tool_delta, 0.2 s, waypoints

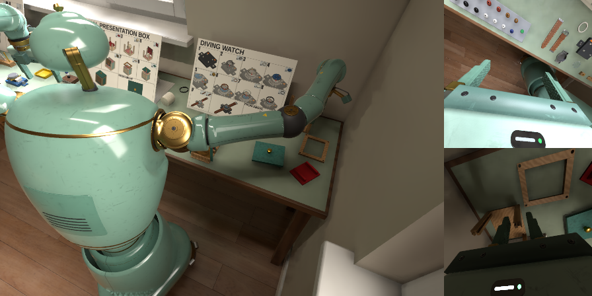R 376 662 738, 0 100 0, -42 0 -91, 34. L -661 540 809, 0 100 0, 99 0 -16, 110. Base. Camera 749, 1 76 65, 100 -2 0

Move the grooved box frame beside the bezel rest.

R501500500499499500466 L500500500
